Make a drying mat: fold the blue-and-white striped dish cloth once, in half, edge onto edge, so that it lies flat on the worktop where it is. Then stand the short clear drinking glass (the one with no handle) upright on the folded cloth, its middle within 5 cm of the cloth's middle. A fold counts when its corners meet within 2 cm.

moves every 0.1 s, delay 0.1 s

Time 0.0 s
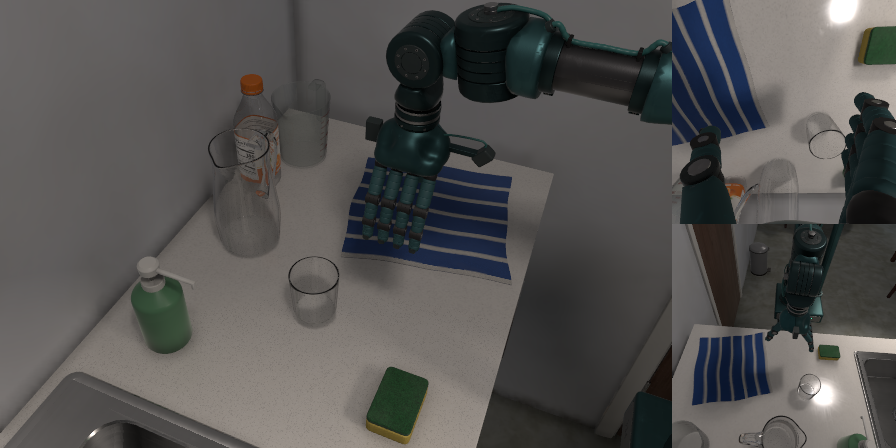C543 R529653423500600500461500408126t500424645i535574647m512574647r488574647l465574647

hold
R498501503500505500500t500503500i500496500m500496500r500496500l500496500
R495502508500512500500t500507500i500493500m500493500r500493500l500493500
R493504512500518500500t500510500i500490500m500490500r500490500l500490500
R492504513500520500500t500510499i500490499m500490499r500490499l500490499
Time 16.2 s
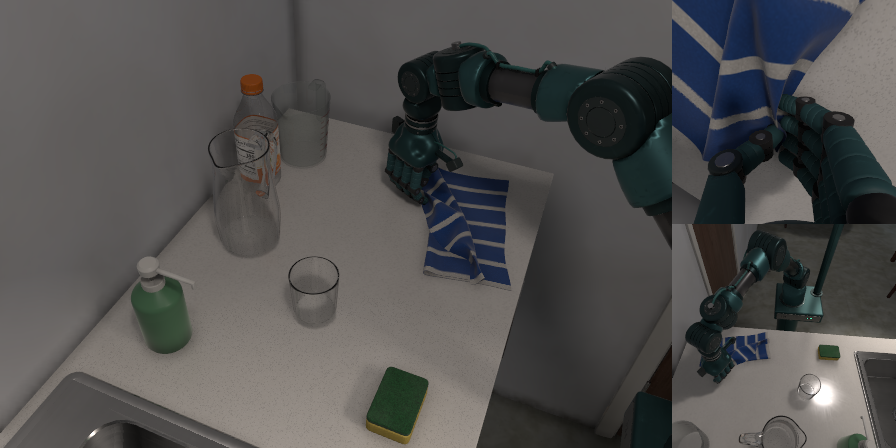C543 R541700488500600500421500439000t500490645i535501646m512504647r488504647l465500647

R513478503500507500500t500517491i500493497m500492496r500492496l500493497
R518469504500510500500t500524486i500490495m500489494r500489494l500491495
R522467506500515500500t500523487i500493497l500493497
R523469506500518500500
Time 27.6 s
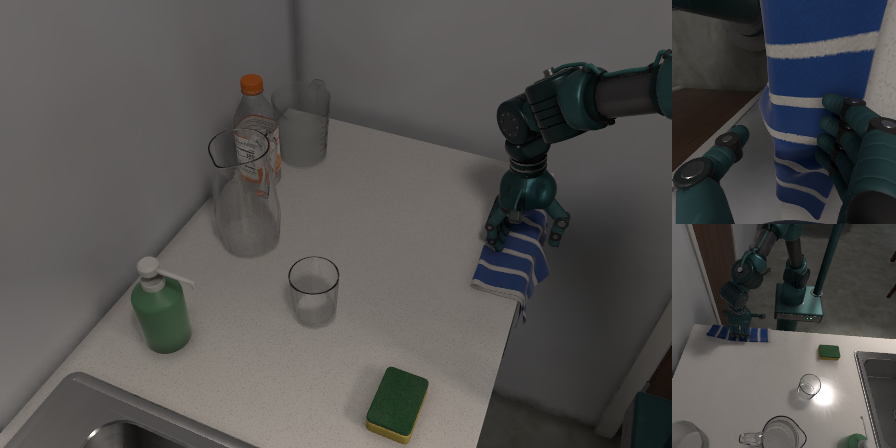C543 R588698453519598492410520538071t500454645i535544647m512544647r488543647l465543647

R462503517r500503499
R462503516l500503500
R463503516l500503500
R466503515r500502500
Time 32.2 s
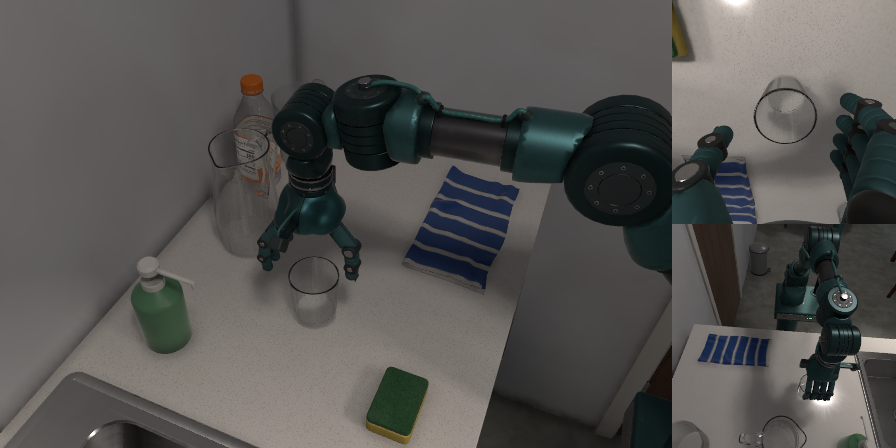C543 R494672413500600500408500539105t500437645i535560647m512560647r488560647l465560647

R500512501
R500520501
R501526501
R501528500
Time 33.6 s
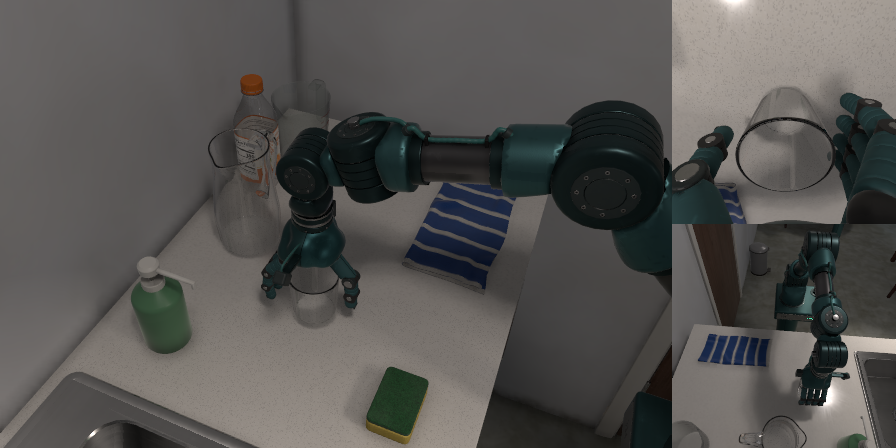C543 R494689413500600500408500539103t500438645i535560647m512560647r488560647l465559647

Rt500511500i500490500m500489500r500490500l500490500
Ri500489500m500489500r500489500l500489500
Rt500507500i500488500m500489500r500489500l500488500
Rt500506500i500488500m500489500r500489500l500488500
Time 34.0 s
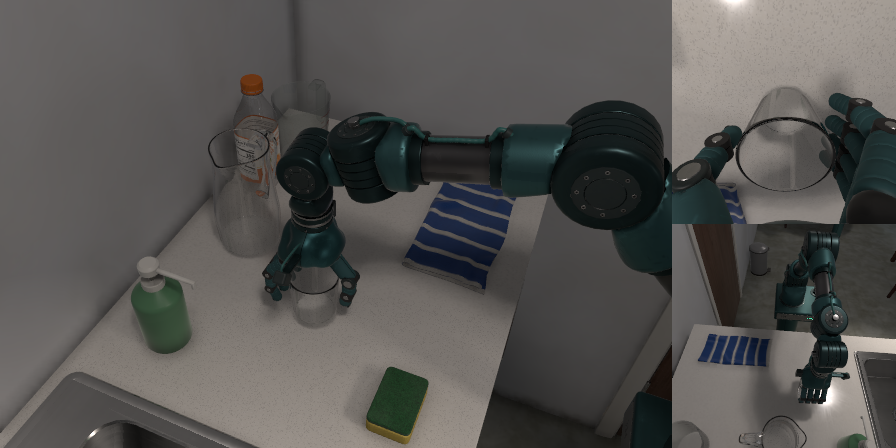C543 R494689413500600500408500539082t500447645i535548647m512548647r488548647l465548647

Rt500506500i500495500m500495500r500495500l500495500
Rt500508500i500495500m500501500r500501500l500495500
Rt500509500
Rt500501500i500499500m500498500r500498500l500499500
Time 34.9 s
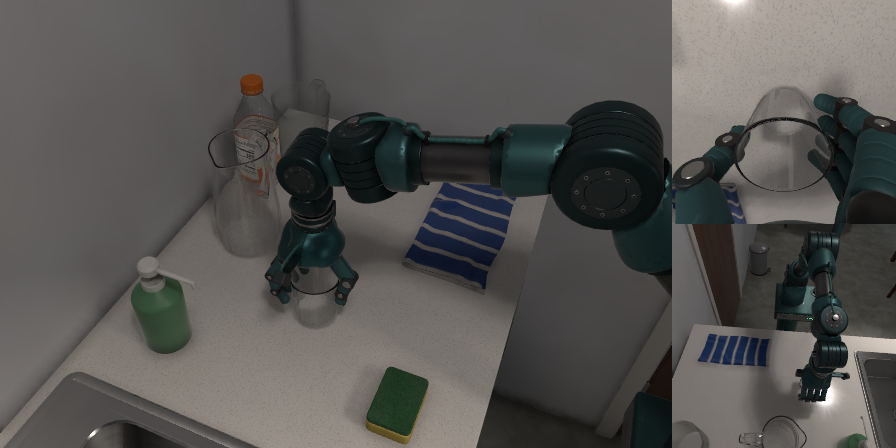C543 R494689413500600500408500539069t500455645i535535646m512542647r488543647l465534646

Rm500488499l500495500
Rt500514498i500498500l500498500
Rt500512499m500489499r500489499
Rt500510499i500501500l500501500
Rt500509499i500502500m500490499r500490499
Rm500491500
Rt500508500l500501501
Rt500509500r500491500
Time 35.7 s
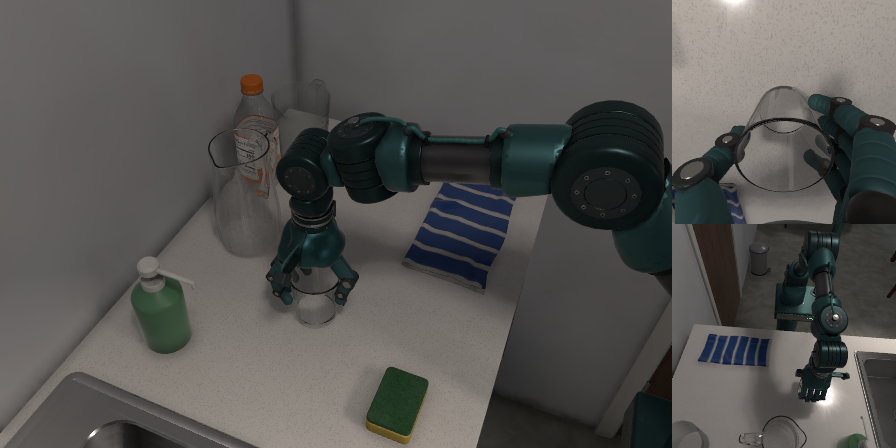C543 R494689413500600500408500539069t500455644i535531646m512541647r488542647l465531646

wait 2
R503492502t500511499
R506484504
R512476509
R519472514
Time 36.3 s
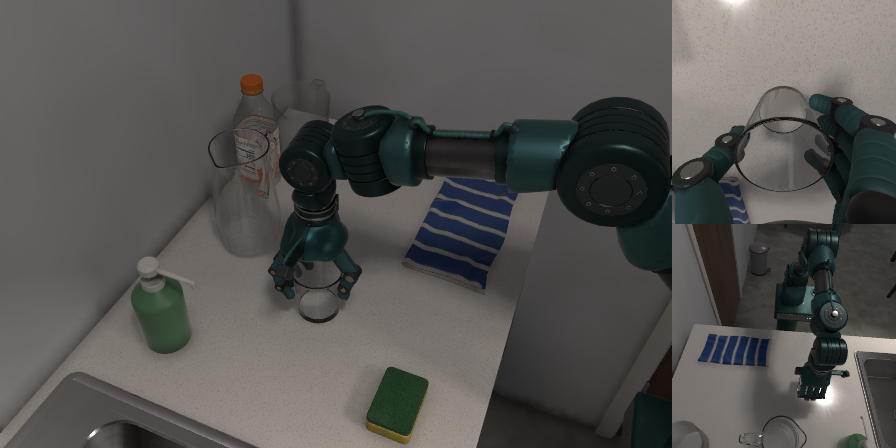C543 R495686414500600500408500539069t500455644i535531646m512541647r488542647l465531647

R531473523
R539478529
R546484534
R547488535
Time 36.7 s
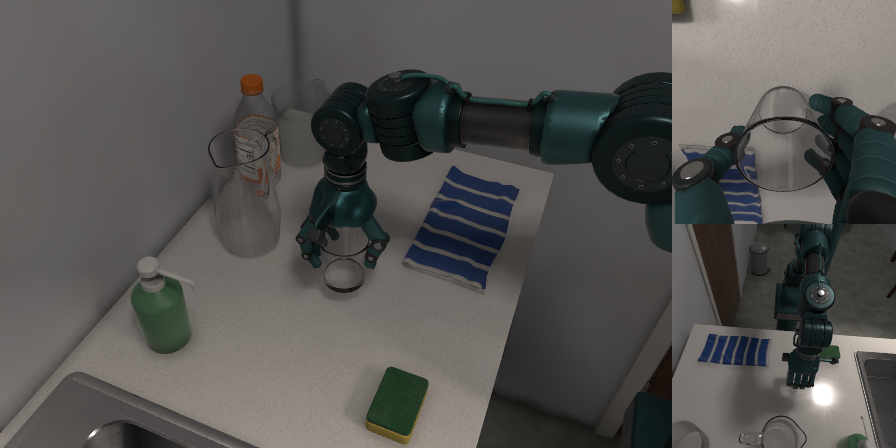C543 R508676423500600500408500539069t500455644i535531646m512541647r488542647l465531647

R547491535
R546494534
R547496534
R548499535
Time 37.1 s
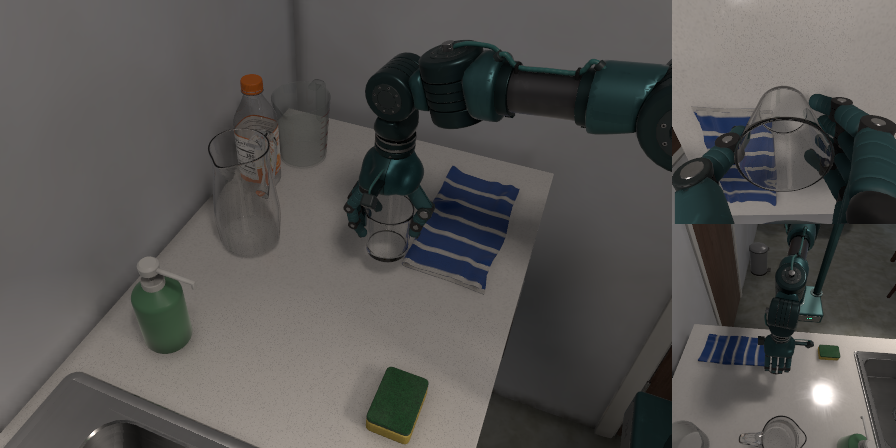C543 R526674437500600500408500539069t500455644i535531646m512541647r488542647l465531647

R548500536t500509500m500491499r500491499
R547502535
R546504534
R546506534
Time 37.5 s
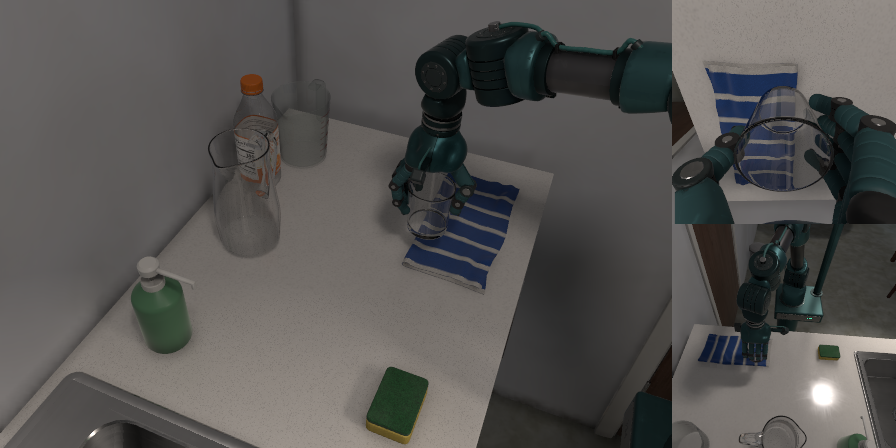C543 R544674451500600500408500539069t500454644i535531646m512541647r488542647l465531647

R544510532t500511499
R539514529t500512499
R528519521
R518522513r500491499
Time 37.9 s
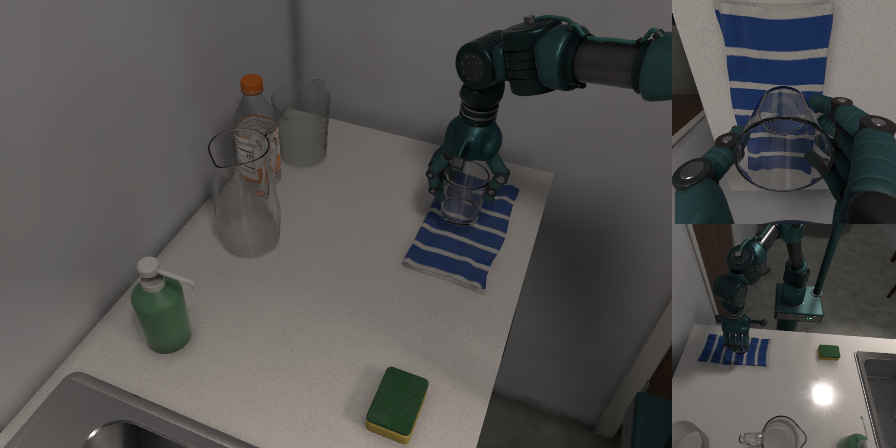C543 R560679463500600500408500539069t500455644i535531646m512541647r488542647l465531647

R508520506t500511499
R503517502
R500512500
R500509500
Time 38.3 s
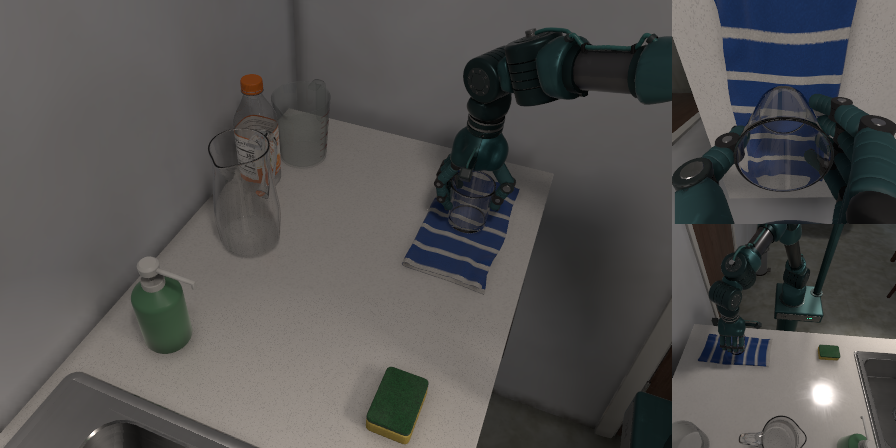C543 R564687466500600500408500539069t500455644i535531646m512541647r488542647l465531647

R500505500
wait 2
R500500500t500507500m500494500r500493500
Rt500502500m500498500r500498500
Rt500499500m500501500r500501500
Ri500501500l500501500
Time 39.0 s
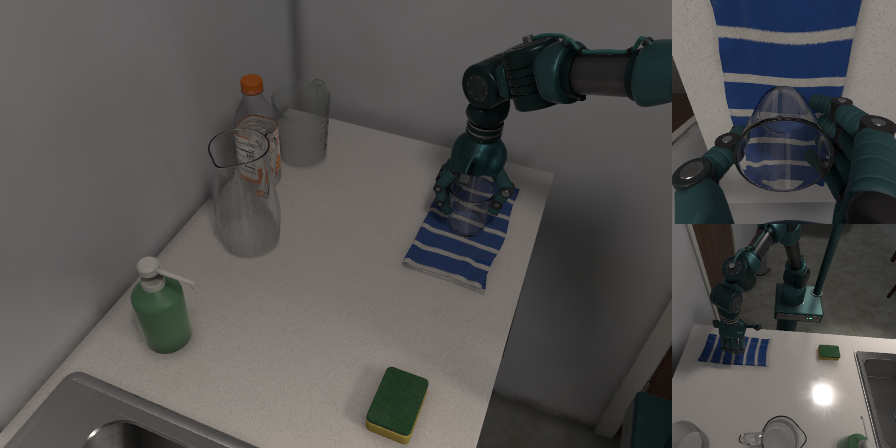C543 R564689466500600500408500539070t500454644i535531646m512542647r488543647l465531647

Rt500499500i500502500m500501500r500501500l500502500
Rt500499500m500501500r500501500
Rt500497500i500504500m500503500r500503500l500504500
Rt500493500i500509500m500506500r500506500l500509500
Rt500490500i500516501m500509500r500509500l500515500
Rt500489500i500519501m500511500r500511500l500519500
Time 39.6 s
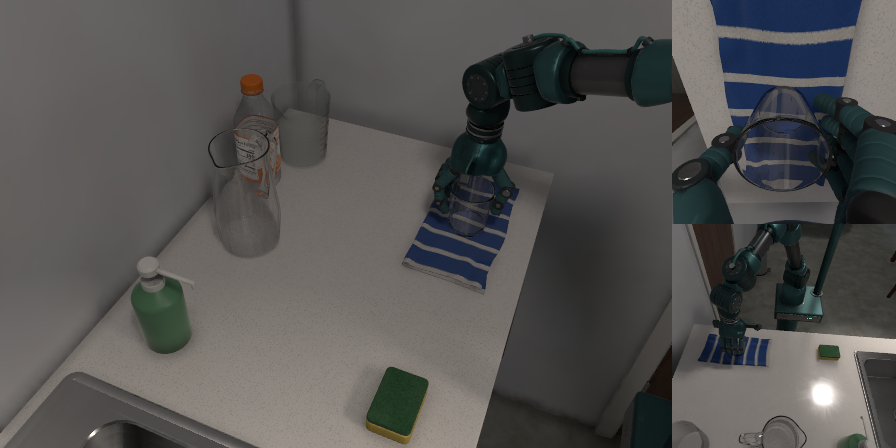C543 R564689466500600500408500539079t500450644i535538646m512546647r488547647l465538647

Rt500488500i500517500m500511499r500511499l500517500
Rt500493500m500506500r500507500
Rt500497500m500503500r500502500
Rt500501500i500502500r500499500
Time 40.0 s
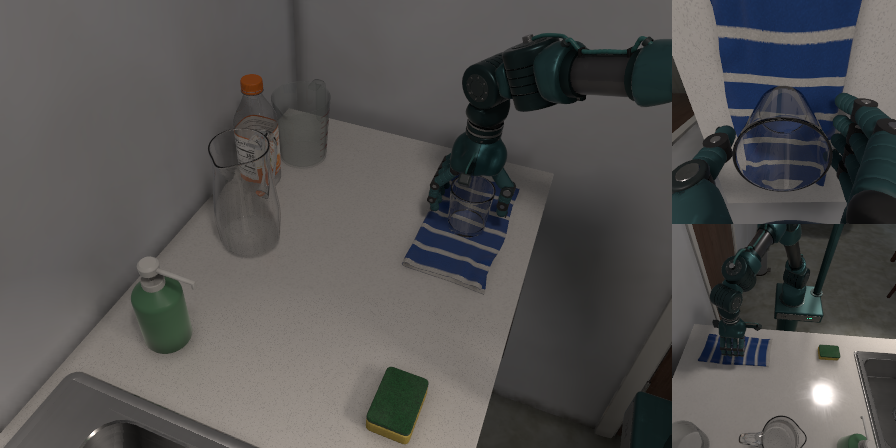C543 R564689466500600500408500539100t500440645i535556647m512557647r488559647l465556647

Rt500501500
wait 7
R500499500
R500494500
R500488500
R500481500
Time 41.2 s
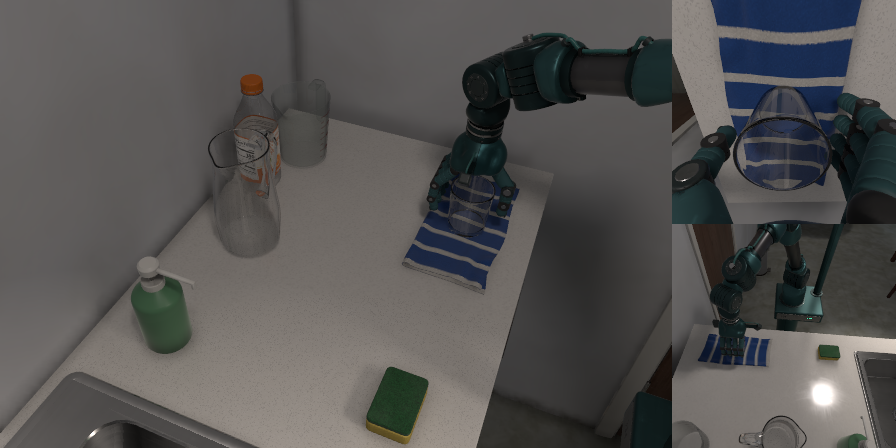C543 R564688466500600500408500539099t500441645i535558647m512558647r488557647l465557647

R500475499
R500466500
R500459500
R500454500
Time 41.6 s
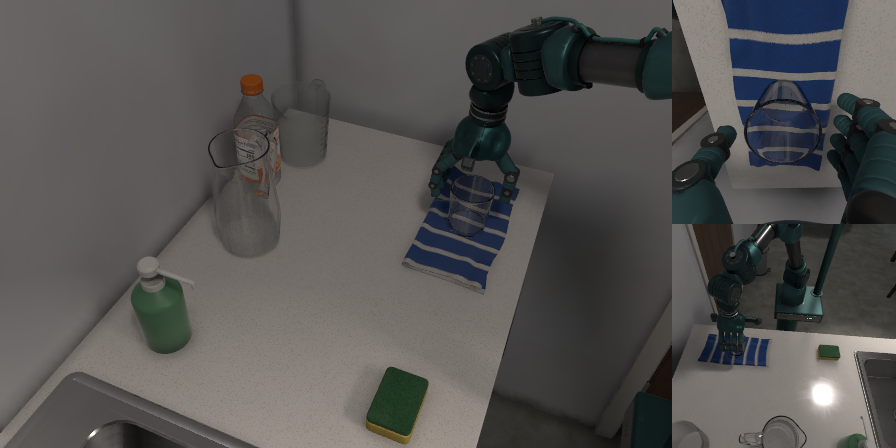C543 R564679466500600500408500539099t500441645i535558647m512558647r488557647l465557647

R500454500
R500459500
R500467500
R500481500
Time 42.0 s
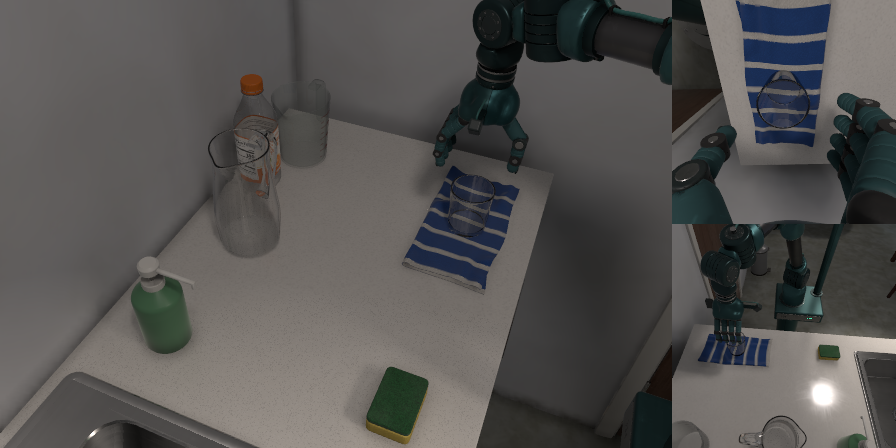C543 R564661466500600500408500539099t500441645i535558647m512558647r488557647l465557647

R499492500
hold
hold
hold
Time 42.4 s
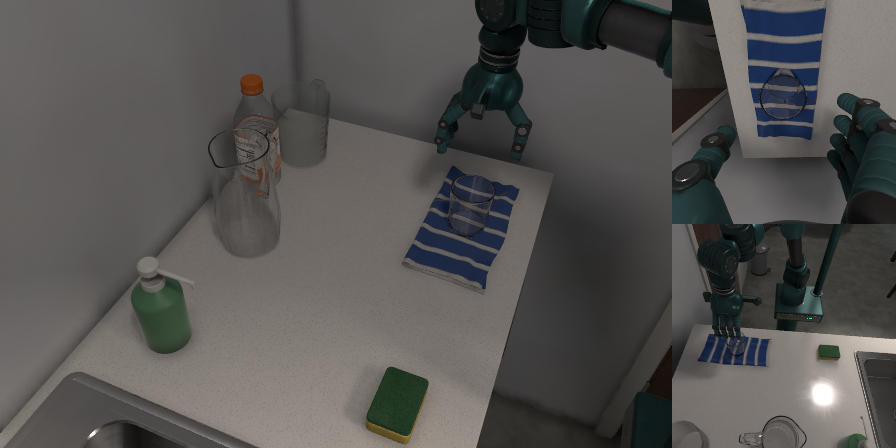C543 R564656466500600500408500539099t500441645i535558647m512558647r488557647l465557647

hold
hold
hold
hold
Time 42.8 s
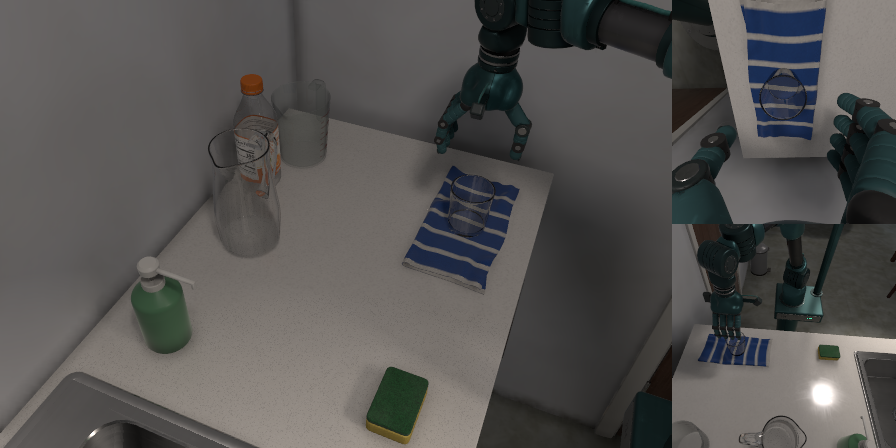C543 R564656466500600500408500539099t500441645i535558647m512558647r488557647l465557647

hold
hold
hold
hold
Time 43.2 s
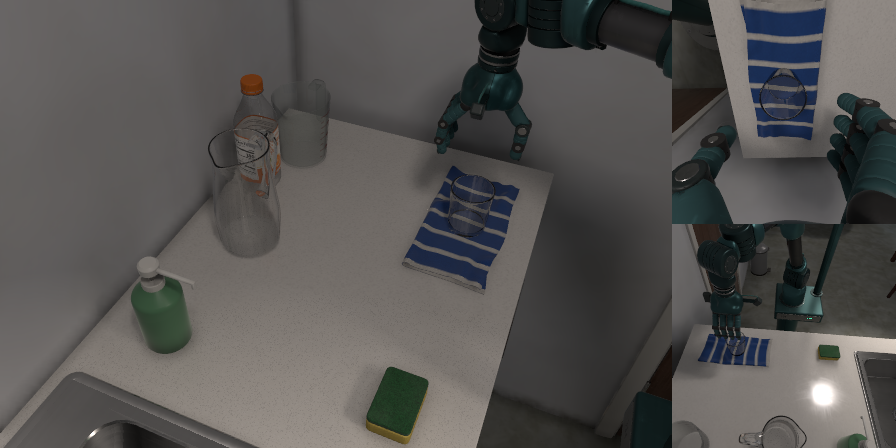C543 R564656466500600500408500539099t500441645i535558647m512558647r488557647l465557647

done
